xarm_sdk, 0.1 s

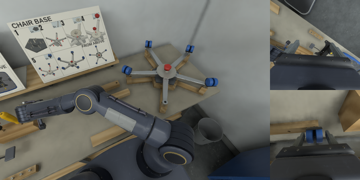R 565 290 844, 61 0 -79, 0 100 -1, 72. L 228 425 1083, 0 0 -100, -48 88 0, 110. Base. Camera 37 -28 1507, 51 -25 -82, -43 -90 0
right.set_servo_cartesian([564.5, 289.7, 844.3, -179.6, 37.5, -179.8])
right.set_gripper_position(560)
left.set_servo_cartesian([227.9, 424.6, 1083.0, -179.9, 0.2, -151.2])
left.set_gripper_position(850)
base.move(0.0, 0.0, 0.0)

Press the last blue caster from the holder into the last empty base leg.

right.set_servo_cartesian([571.8, 290.0, 834.2, -179.7, 37.7, -179.8])
left.set_servo_cartesian([227.8, 424.5, 1083.0, -179.9, 0.2, -151.2])
base.move(0.1, 0.0, 0.0)
